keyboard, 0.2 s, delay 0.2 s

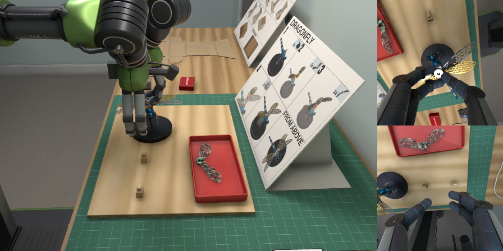R -104 385 605, 0 100 0, 3 0 -100, 32, tips 0 -25 145, 12 24 147, -12 24 147. L -106 427 795, 0 100 0, -94 1 33, 1, tips 0 10 145, 12 -18 148, -12 2 141. Base. Camera 544, 0 54 84, 100 0 0

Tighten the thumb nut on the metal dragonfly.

L> d1 f1 w1 x1 thumb 0 2 0 index 0 -2 2
